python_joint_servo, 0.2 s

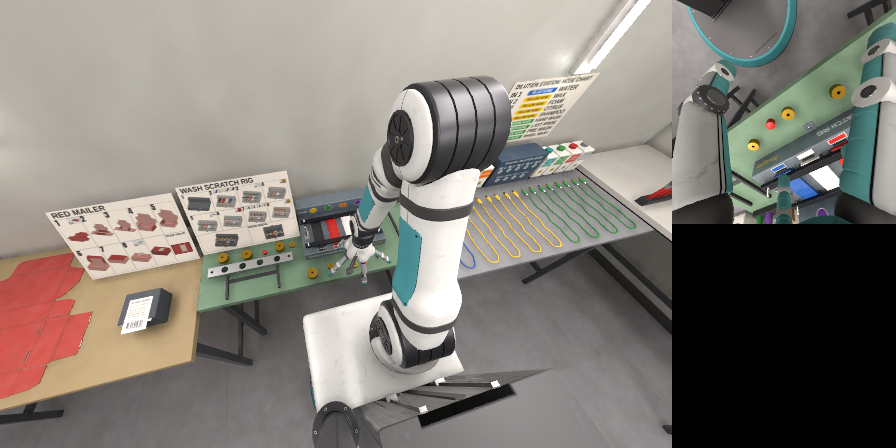R joints 1 17 147 -2 13 2, 359 -5 101, 5 -1 -100, 100 -2 5, 158, tips 0 -90 146, 113 -37 129, 53 73 147, -53 73 147, -113 -36 129. Torso joints 756. Base. Head -14 54. Camera 4 169 872, 57 -14 -81, -25 -97 0
arm.servo_j([0.013, 0.300, 2.562, -0.027, 0.232, 0.036])
arm.gripper.move(0.158)
arm.move_thumb(0.000, -0.090, 0.146)
arm.move_index(0.113, -0.037, 0.129)
arm.move_middle(0.053, 0.073, 0.147)
arm.move_ring(-0.053, 0.073, 0.147)
arm.move_little(-0.113, -0.036, 0.129)
torso.move(0.756)
base.move(0.000, 0.000, 0.000)
head.move(-0.250, 0.951)

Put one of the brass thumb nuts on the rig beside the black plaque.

arm.servo_j([0.015, 0.300, 2.561, -0.021, 0.236, 0.028])
arm.move_index(0.113, -0.037, 0.130)
arm.move_ring(-0.053, 0.072, 0.147)
arm.move_little(-0.113, -0.036, 0.130)
base.move(0.002, 0.000, 0.000)
